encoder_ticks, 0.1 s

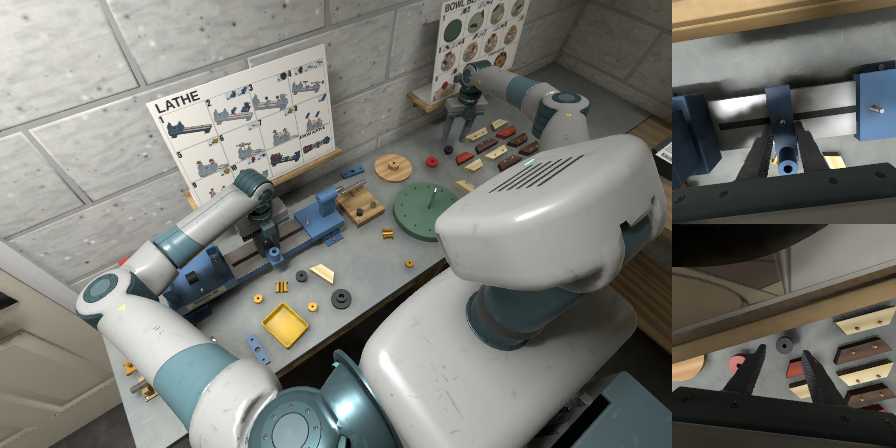R joints 76 61 -90 49 -87 76 -168, 616 -701 70, 0 1 -100, -42 -91 -1, 59. L joints 71 26 -84 102 72 -91 76, 572 78 78, 0 1 -100, 1 -100 -1, 36. Torso joints 806. Base. Camera 48 221 926, 47 -34 -82, -56 -83 1
2907,2743,1028,2606,1062,2913,142,59,2854,2341,1091,3207,2868,1011,2909,36,806,0,0,2048

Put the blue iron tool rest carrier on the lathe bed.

2907,2743,1028,2607,1062,2912,142,59,2850,2341,1089,3207,2864,1014,2910,26,806,0,0,2048
